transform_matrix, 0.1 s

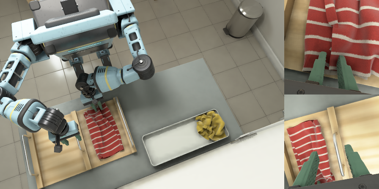R 599 -175 222, 25 7 -97, 0 -100 -7, 48. L 427 -39 31, 44 9 -89, 0 -99 -10, 21. Base. Camera 828 28 1205, -32 16 -94, 35 94 4
right matrix: 0.969 0.004 0.247 0.599 -0.013 -0.997 0.070 -0.175 0.247 -0.071 -0.966 0.222; gripper: 0.048
left matrix: 0.899 0.005 0.437 0.427 -0.040 -0.995 0.093 -0.039 0.435 -0.101 -0.895 0.031; gripper: 0.021
base: 0.000 0.000 0.000

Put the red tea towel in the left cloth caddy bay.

left matrix: 0.899 0.005 0.437 0.427 -0.032 -0.997 0.077 -0.044 0.436 -0.083 -0.896 0.031; gripper: 0.015
